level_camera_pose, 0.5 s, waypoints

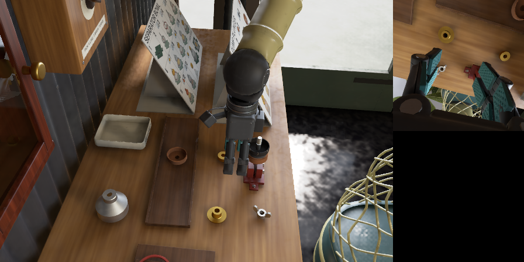R 97 640 608, -1 100 -1, 9 1 100, 65. Base. Camera 1585, 1 68 74, 100 -1 0
R524660402499600499509501600065 B500500500

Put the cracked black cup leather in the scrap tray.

R540657423500600500509500600075
